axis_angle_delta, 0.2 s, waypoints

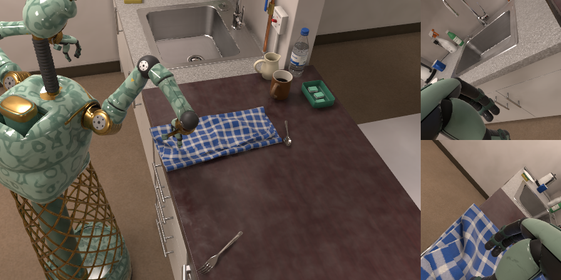R 199 -377 71, 0 0 -100, 71 71 0, 40, tips 13 13 104, 18 66 105, 3 66 105. L 345 190 103, 0 0 -100, -98 17 0, 22, tips 13 -22 105, 18 -57 106, 4 -57 106. Camera -709 -927 1173, 63 30 -72, 48 -88 5

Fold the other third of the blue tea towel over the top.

right position: 0.1 -0.4 -0.4; gripper: 3.8; thumb: 0.0 0.3 0.0; index: 0.0 -0.3 0.0; middle: 0.0 -0.3 0.0
left position: 0.0 0.0 0.0; rotation: 0.54 0.81 0.24 0.1; gripper: 2.2; thumb: 0.0 0.0 0.0; middle: 0.0 0.1 -0.1
